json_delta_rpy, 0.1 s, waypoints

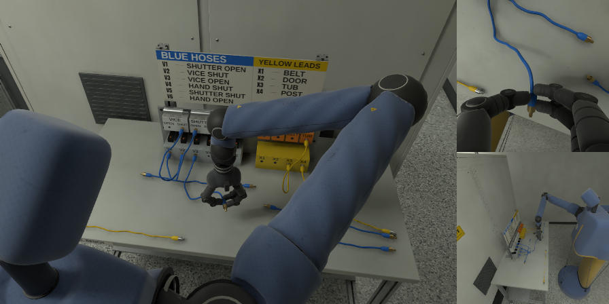R 611 -155 103, 0 0 -100, 36 -93 0, 4, tips 0 -15 157, 15 9 161, -15 14 160. Base. Camera -105 -270 1073, 70 10 -71, 14 -99 0

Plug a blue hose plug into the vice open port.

{"arm": {"position": {"x": 59.6, "y": 64.8, "z": 45.1}, "rotation": {"roll": 1.4, "pitch": 0.7, "yaw": -34.8}, "grip": 0.00, "thumb": {"thumb_x": 0.0, "thumb_y": 17.7, "thumb_z": -10.9}, "index": {"index_x": 0.0, "index_y": -17.7, "index_z": -11.0}, "middle": {"middle_x": 0.0, "middle_y": -15.2, "middle_z": -8.4}}}
